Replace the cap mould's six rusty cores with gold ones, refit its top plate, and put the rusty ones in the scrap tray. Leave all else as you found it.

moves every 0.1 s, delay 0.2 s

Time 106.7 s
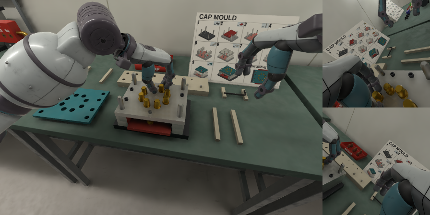C545 R561554330499599512492488599070t522513653i533603655m509603654e663527243 L499574352511599511417516446023t521465654i533422655m509422655e376577302

Lt500499500i501499500
Lt500498500
Lt500498499
Lt500493499i500504500m500504500
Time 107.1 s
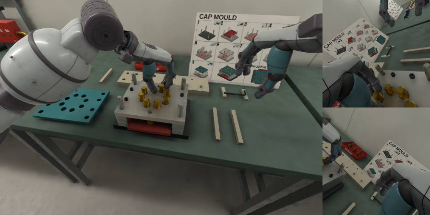C545 R561554330499599512492488599070t522513653i533603655m509603654e663527243 L500574353510599507417512446024t521466654i533423655m509422655e377577303

Lt500492499i500505500m500505500
Li500505500m500506500
L500500501t500495500i500501500m500506500
Lt500501500m500506500
Lt500498499i499504499m499501499
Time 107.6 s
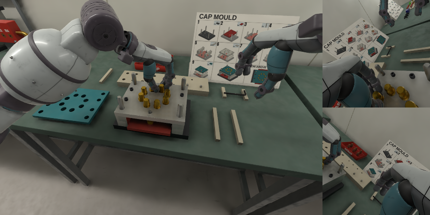C545 R561554330499599512492488599070t522513653i533603655m509603654e663527242 L500574353510599507417512446013t521459653i534425655m509426655e377577303

Lt501492497i499506498m499502498
Lt501489497i499507498
Li499506498m500502498
Lm500503499
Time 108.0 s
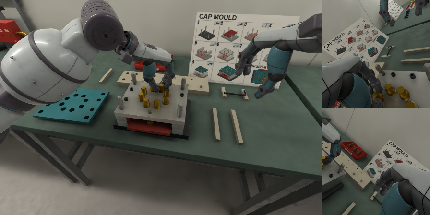C545 R561554330499599512492488599070t522513653i533603655m509603654e663527242 L500574353510599507417512446011t521459653i534426655m509429655e377577303

L501500500i499507498
hold
Lt501490497
L501501500
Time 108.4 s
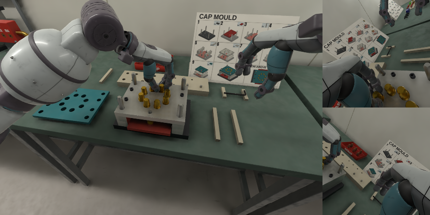C545 R561554330499599512492488599070t522513653i533603655m509603654e663527242 L500575353510599507417512446009t521457653i534426655m509430654e377577303

hold
hold
L501501500t502489497i498507498
Lt502487496i498508497m500503498
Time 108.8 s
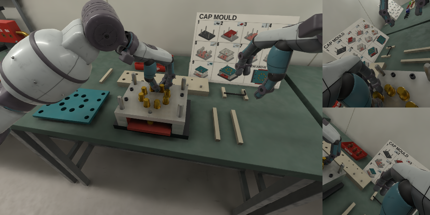C545 R561554330499599512492488599070t522513653i533603655m509603654e663527242 L500575353510599507417512446008t521457653i534427655m509430654e377577303

Lm500504498
hold
Lm500503499
hold
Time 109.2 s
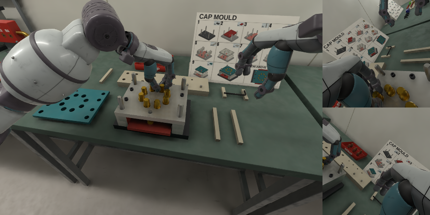C545 R561554330499599512492488599070t522513653i533603655m509603654e663527242 L500575353510599507417512446006t521456652i534428654m509431653e378577303

Lt501492498i499505499
Lt501496499i499503500m500501500
L501501500t500499500i500501500m500500499
L501502500t500502500i500499499m500498500
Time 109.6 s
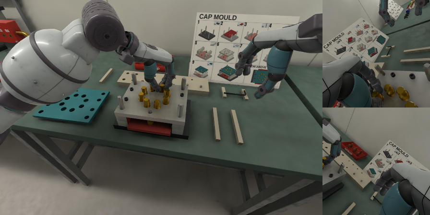C545 R561554330499599512492488599070t522513653i533603655m509603654e663527242 L500575353510599507417512446005t521455652i534428654m509432653e378577303

L501503500t500501500i500498499
L501503500t500501500i500498500m500497501
Lt500502500i500497500m500496501
Lt501504500i500496500m500493501
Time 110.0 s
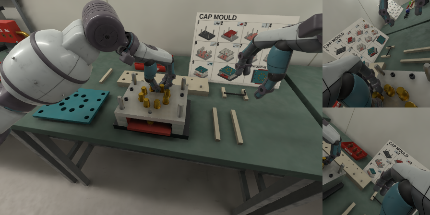C545 R561554330499599512492488599070t522513653i533603655m509603654e663527242 L500575353510599507417512446007t521457652i534428654m509432652e378577303

Lt501504500i500497500m500493501
Lt501504500
L500498500m500499500
L500491500m500501500
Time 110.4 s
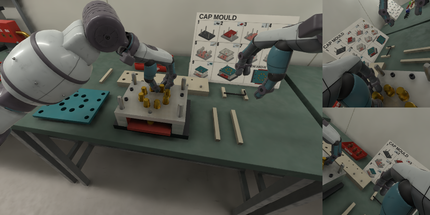C545 R561554330499599512492488599070t522513653i533603655m509603654e663527242 L500575353510599507417512446012t520458652i534424654m509427653e378577303

L500480500
L500469500t500500501m500499501
L501467499i500499501m500498501
L501472499t500500501m500497501
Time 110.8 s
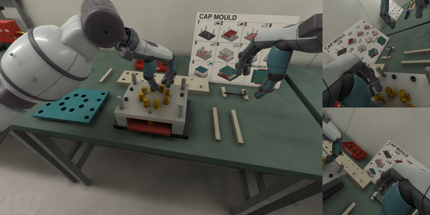C545 R561554330499599511492488599070t522513653i533603655m509603654e663527242 L500571353510599507417512446017t521462652i534424654m509425653e378575304

L501483500i500499500
L500493501
hold
hold
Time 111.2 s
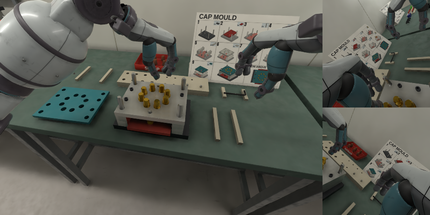C545 R561554330499599512492488599070t522513653i533603655m509603654e663527243 L501560353510599507417512446019t521462653i534422655m509422654e381569308

hold
R490500502500501500500t500496500i500503500m500503500 L490500500499498499500t500504500i500496500m500496500
R477501504500502501500t500493500i500507500m500507500 L478501501499495499500t500507500i500493500m500493500
R460502507499503502500t500490500i500509500m500510500 L462502503498492499500t500510500i500490500m500491500e469497478
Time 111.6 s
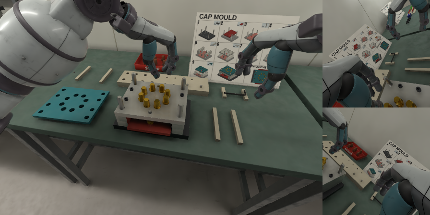C545 R561554330499599512493488599070t522513653i533603655m509603654e663527243 L500560353510599507417512446020t521462653i534422654m509422654e381569308

R449503508498504502500t500489500i500510500m500510500 L450504503497490499500t500511500i500490500m500490500
R443503508498504502500t500489500i500510500m500510500e465489562 L444504503497488499500t500511500i500490500m500489500
R442503507499505502500t500489500i500510500m500510500e458488562 L444504503497488499500t500511500i500490500m500489500
R443503507499505502500t500490499i500510500m500511500e455489559 L444503503497488499500t500511500i500489500m500489500
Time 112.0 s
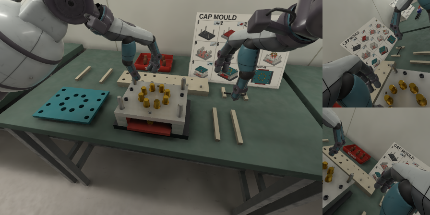C545 R547555333497599510497490599091t521503653i533613655m509614654e656525259 L487560354510599505423511437040t521472653i534411654m509412654e369568300

R443503507499504503500t500491498i500505500m500510500e453491554 L444502502498488499500t500511500i500489500m500490500
R444504507498504503500t500495499i500505499 L444504501497488499500t500511500i500489500m500490500
R444503507498505502500 L445504501497488499500t501511500i500489500m500489500
R444503508499505502500 L445504503497487499500t501511500i500490500m500489500
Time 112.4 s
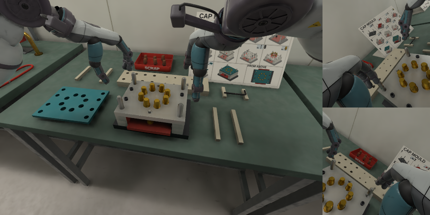C545 R520556337493599508505492600119t521488652i533625655m509629654e638520284 L460561355512599503437510423071t521488653i534396654m509396655e353566284

R443502509499504503500 L444504504497487499500t500511500i500490500m500489500e472482457
R443502509499504503500 L443504503498488499500t500511500i499491500m500490500
R444501509499505503500 L442504502498488499500t500511499i499493501m500490500
R444503508499505503500 L443504501497488499500t500510498i499494500m500490500
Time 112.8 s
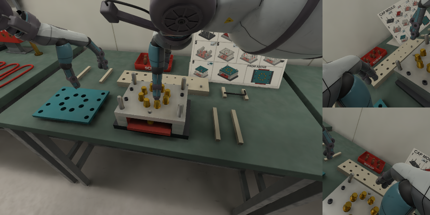C545 R499557340491599506511495599119t521486652i534630654m509630654e616518303 L440563356513599501451508413097t521500653i534384655m509383655e341561267

R443502508499505503500 L443501502497488499500i500496500
R443503507499504502500 L444501502497488499500i500495499
R443503506499504502500e443494516 L443502502498487499500
R446507505499504503500e448481509 L444504502498487499500i500498499
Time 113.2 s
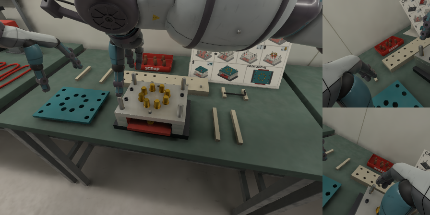C545 R472558344487599504519498598119t521486652i534630654m509630654e592518315 L413565358515599499469504405119t521513652i533373655m509370655e331551249

R451514505500504503500e453485506 L445508501498488499500
R466529505500503502500 L451518501498490499500
R481546505 L457531501498491500500
R494554505 L469542502499494500500e498484483
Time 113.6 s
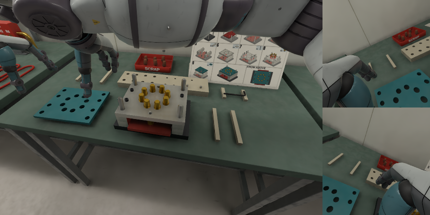C545 R450564347485599503525501597119t521486652i534630654m509630654e569514321 L390568359517599499486501401119t521514652i533374655m509370655e327540236

R499553502 L480547501e498491488
R501543500501500501500 L491541499
R500528499 L497528499
R501515499 L500515498
